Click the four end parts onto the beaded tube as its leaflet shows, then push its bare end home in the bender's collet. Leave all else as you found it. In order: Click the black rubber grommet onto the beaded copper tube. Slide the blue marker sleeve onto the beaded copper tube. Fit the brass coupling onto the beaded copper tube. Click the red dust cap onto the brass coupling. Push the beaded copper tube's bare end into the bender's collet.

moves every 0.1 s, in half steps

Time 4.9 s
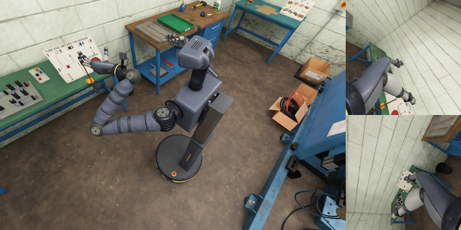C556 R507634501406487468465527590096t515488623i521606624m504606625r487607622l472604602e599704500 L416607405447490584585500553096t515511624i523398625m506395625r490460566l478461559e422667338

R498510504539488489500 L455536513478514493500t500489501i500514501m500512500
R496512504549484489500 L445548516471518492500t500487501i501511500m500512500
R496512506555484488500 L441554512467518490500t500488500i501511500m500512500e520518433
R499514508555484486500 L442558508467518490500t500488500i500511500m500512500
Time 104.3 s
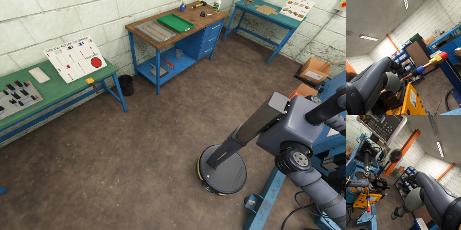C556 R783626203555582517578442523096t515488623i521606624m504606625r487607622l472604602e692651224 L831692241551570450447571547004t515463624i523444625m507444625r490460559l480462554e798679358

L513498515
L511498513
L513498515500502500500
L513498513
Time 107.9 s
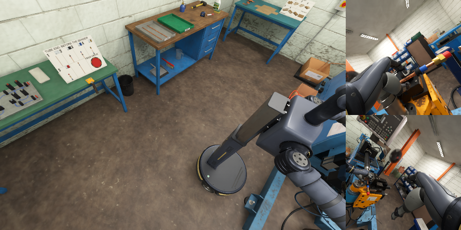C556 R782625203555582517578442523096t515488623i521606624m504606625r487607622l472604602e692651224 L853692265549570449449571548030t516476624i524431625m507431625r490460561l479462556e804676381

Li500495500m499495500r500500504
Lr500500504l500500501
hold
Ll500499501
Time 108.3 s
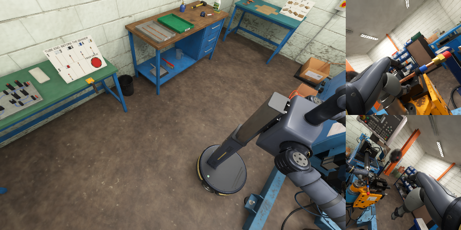C556 R782625203555582517578442523096t515488623i521606624m504606625r487607622l472604602e692651224 L853692264549571449449571548039t515480624i524426625m506426625r491460565l479462558e804676381

hold
Ll500499501
Lr500500501l500500501
L498498502
L494492506
L489484513
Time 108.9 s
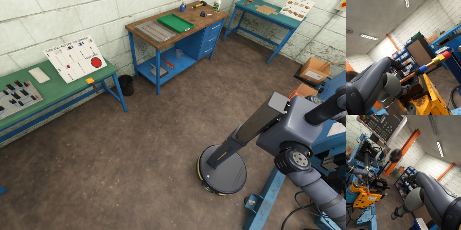C556 R782626203555582517578442523096t515488623i521606624m504606625r487607622l472604602e692651224 L852692265549571449449571548039t515480624i524426625m506426625r491460566l478461559e804676382

L481472519
L478466526
L474466528
L472466530
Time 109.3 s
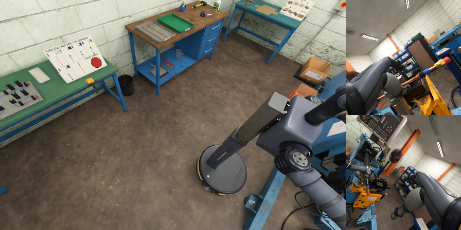C556 R782625203555582517578442523096t515488623i521606624m504606625r487607622l472604602e692651224 L847685270550570449449571548039t515480624i524426625m506426625r491460566l478461559e805673387

L459462543e501478542
L445458556e500472556
L436458566e496476564
L436462568e492482561
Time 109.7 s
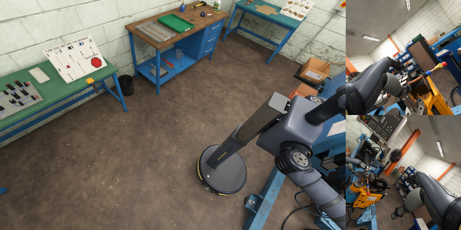C556 R782626203555582517578442523096t515488623i521606624m504606625r487607622l472604602e692651224 L836677281550570449449571548039t515480624i524426625m506426625r491460566l478461559e804668399

L447470556e493480549
L462480539
L479490519
hold
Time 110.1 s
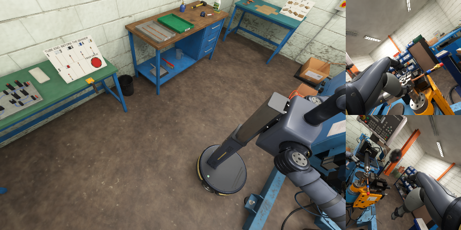C556 R782625203555582516578442523096t515488623i521606624m504606625r487607622l472604602e692651225 L828672290550570449449571548039t515480624i524426625m506426625r491460566l478461559e803665407

hold
hold
hold
hold
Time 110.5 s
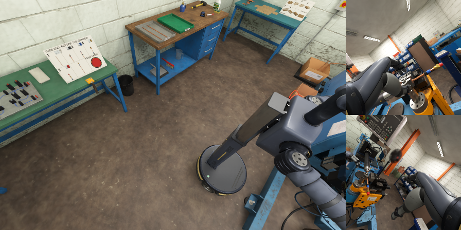C556 R782625203555582516578442523096t515488623i521606624m504606625r487607622l472604602e692651225 L828672290549571449449571548039t515480624i524426625m506426625r491460566l478461559e803665407

hold
hold
hold
hold
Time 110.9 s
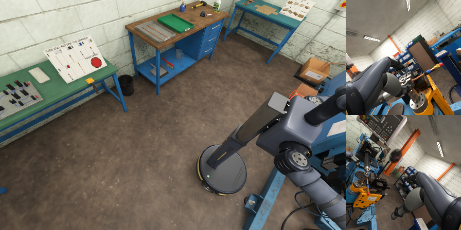C556 R782625203555582516578442523096t515488623i521606624m504606625r487607622l472604602e692651225 L828672290549571449449571548039t515480624i524426625m506426625r491460566l478461559e803665407

done
